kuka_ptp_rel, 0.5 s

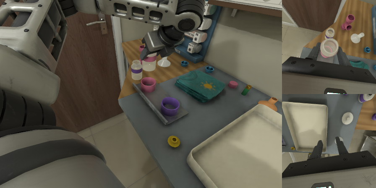R joints 123 52 -96 91 -69 110 -137, 431 -280 272, 0 0 -100, -2 -100 0, 42. L joints 119 47 -114 110 74 -108 126, 455 330 176, 21 64 -74, 95 -31 0, 52. Torso joints 377. Base. Head 42 43. Camera 102 56 395, 54 49 -68, 67 -74 0

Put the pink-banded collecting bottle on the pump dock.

R: PTP_REL {A1 -0.03, A2 -0.05, A3 -0.02, A4 -0.04, A5 -0.01, A6 -0.02, A7 -0.01}
L: PTP_REL {A1 -0.03, A2 -0.96, A3 -5.43, A4 0.34, A5 -0.75, A6 4.72, A7 2.70}
L: GRIP(41.9)
SET_base({forward 0.4, left -0.1, turn_left 0.01})
